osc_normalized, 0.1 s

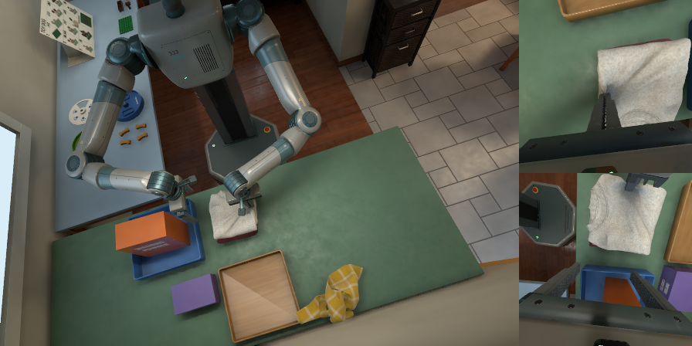R 589 -188 183, 0 0 -100, 100 0 0, 120. L 624 35 95, 0 0 -100, -1 -100 0, 3. Base. Camera 1002 174 1244, -40 -5 -91, 23 96 -16

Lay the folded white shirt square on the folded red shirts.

[0.000, 0.000, 0.000, 0.000, 0.000, 0.000, -0.88, 0.001, -0.012, -0.009, 0.000, 0.000, 0.000, 0.97, 0.000, 0.000, 0.000]
